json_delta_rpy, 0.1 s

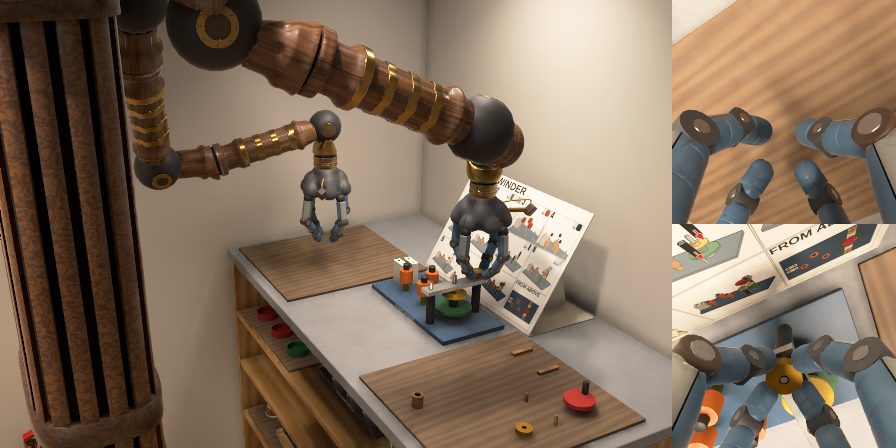R 745 5 119, 0 0 -100, -94 -34 0, 25, tips 0 -22 178, 22 -1 178, 1 22 178, -22 1 178. L 551 393 107, 0 0 -100, -97 -25 0, 33, tips 0 26 178, 27 0 179, 0 -26 178, -27 0 179. Base. Camera -221 -1219 826, 41 83 -36, 89 -45 -1

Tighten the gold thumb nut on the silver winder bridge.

{"right": {"position": {"x": 0.6, "y": 0.4, "z": 0.0}, "rotation": {"roll": 0.0, "pitch": 0.1, "yaw": -11.7}, "grip": 0.05, "index": {"index_x": -1.3, "index_y": 0.6, "index_z": -0.4}, "ring": {"ring_x": 2.1, "ring_y": 0.4, "ring_z": -1.1}}}
